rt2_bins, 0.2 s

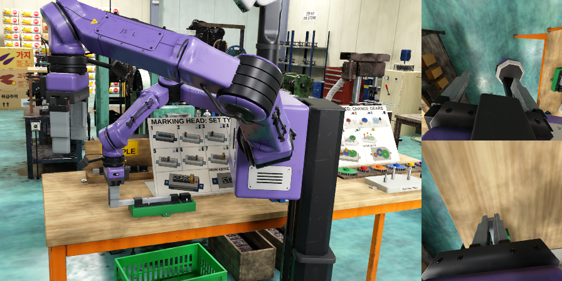R 487 -87 45, 0 0 -100, 36 -93 0, 13. L 460 418 368, 0 0 -100, 0 -100 0, 94. Base. Camera 221 1191 559, -2 -97 -23, -100 1 5

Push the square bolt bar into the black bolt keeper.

0 126 127 128 128 128 128 255 128 128 128 128 128 128 0 128 128 128
